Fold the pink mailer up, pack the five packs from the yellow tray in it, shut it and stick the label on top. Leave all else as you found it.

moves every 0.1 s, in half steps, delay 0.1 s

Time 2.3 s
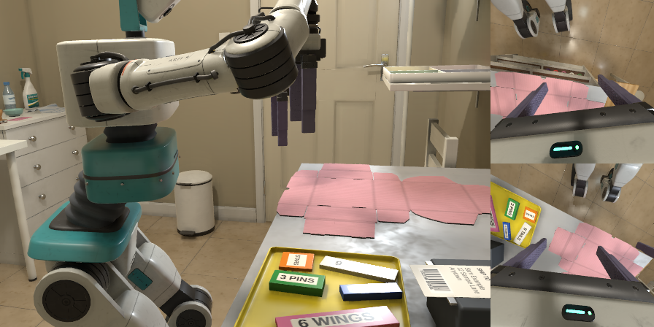C515 R528540466500600499494501600128e506505402 L522564545499600501495499600128e492524608

hold
R500496500 L500496500
R500486500e500486500 L500486500e500486500
R500472500e500472500 L500472500e500470500
R500460500e500462500 L500460500e500462500
R500452500e501456503 L500452500e501456498
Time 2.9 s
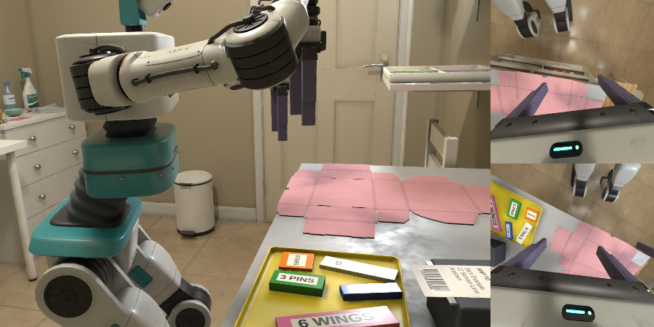C515 R528534466500600499494501600128e506500402 L522558545499600501495499600128e492519608

R500448500e501452503 L500448500e501454498
R500452500e500452500 L500452500e500454500
R500458500e500456500 L500458500e500456500
R500458500e500458500 L500458500e500456500
R500458500e500458500 L500458500e500458500
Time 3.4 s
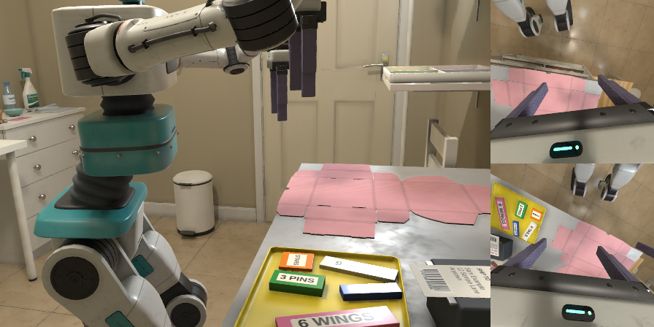C515 R528522466500600499494501600128e506490403 L522546545499600501495499600128e492509608

R500458500e500458500 L500458500e500458500
R500458500e500458500 L500460500e500458500
R500458500e500458500 L500460500e500460500
R500460500e500460500 L500460500e500460500
R500464500e500462500 L500464500e499462502
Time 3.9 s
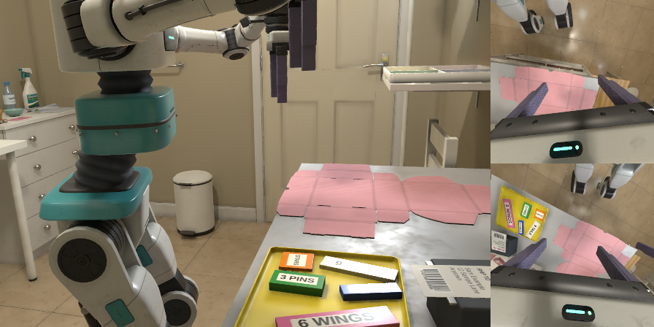C515 R528511466500600499494501600128e506478403 L522534545499600501495499600128e492497608

R500474500e499468497 L500472500e497468501
R500488500e499480497 Le497480501
hold
L500500500
hold
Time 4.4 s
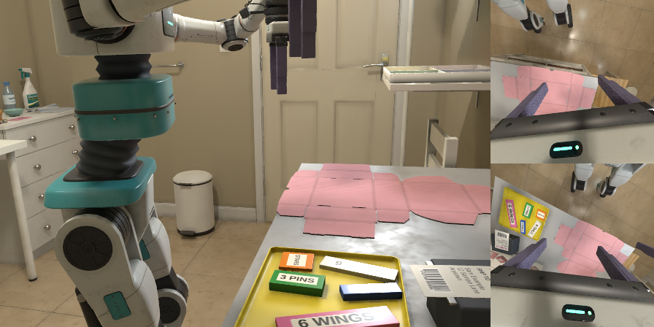C515 R528506466500600499494501600128e506471402 L522530545498600501495499600128e492490608

hold
R500498500
R499500502
R496502505503502503500
R488506512507504505500
R482508521509506508500e498504495
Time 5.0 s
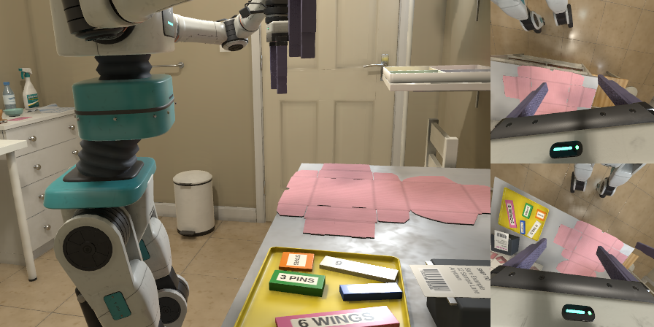C515 R528506467499600500494500600128e506472402 L522530545499600501495499600128e492490608

R475510528513506515500e497506492
R468512534518510519500e497510492
R460512542521514522500e496514489
R451508548523518527500e493510486
R444502554526520535500e493512486
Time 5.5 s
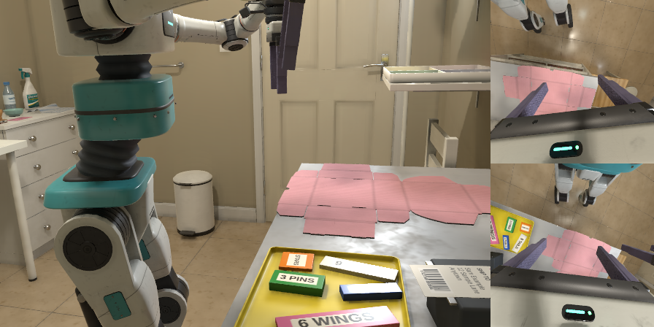C515 R520509475485598515504486599128e506474400 L522530545499600501495499600128e492490608

R440492559528524541500e493516486
R437482564528530547500e492524483
R437470569529534554500e490522483
R441454570528538562500e487520479
R451438568526542570500e485522478
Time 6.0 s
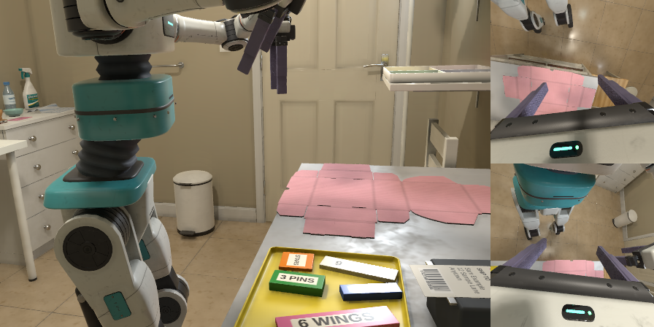C515 R503506492457578545538470587128e503478396 L522530545499600501495499600128e492490608

R465424566522546579500e484526476
R485412561519548587500e483528475
R511406555518550595500e482526477
R541408546515550602500e480528476
R573414534511550610500e478526475
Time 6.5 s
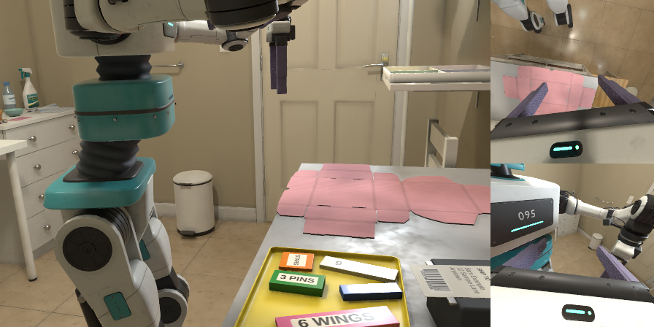C515 R497485509445526580583505555128e499484390 L522530545499600501495499600128e492490608

R602432522509550620500e474530474
R630456511507550625500e475526476
R649484499504548626500e478520480
R656512491503548623500e484514487
R654534486504546617500e491506492
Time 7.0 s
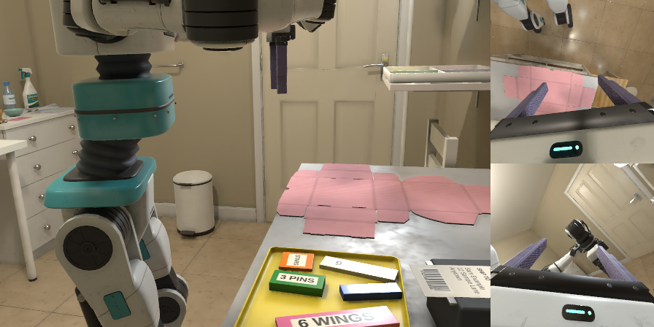C515 R531470514497478597537590522128e493490384 L522530545499600501495499600128e492490608

R642552479503544608500
R627566474503544604500
R609578469503544599500
R591590461502544597500
R570602454503544593500e504492502
